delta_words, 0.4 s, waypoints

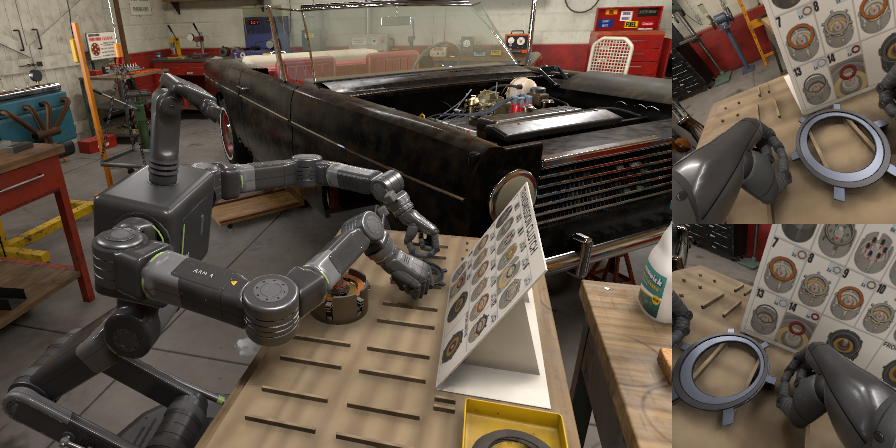R 168 617 1004, 10 95 29, 94 0 -33, 0, tips 17 42 106, 19 52 107, 7 44 68, -10 41 61, -21 40 55. L 214 620 1173, -6 95 -30, -98 0 20, 0, tips 17 -42 106, 19 -50 107, 7 -43 69, -10 -41 61, -21 -41 55. Base. Camera 642, -1 40 92, 100 3 0

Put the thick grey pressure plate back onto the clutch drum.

R down 1 near 2t501500499i500500500m500500501r500499501l500500501 L near 2t501499499i500502499m500500500r500500500l500500500 B500500500
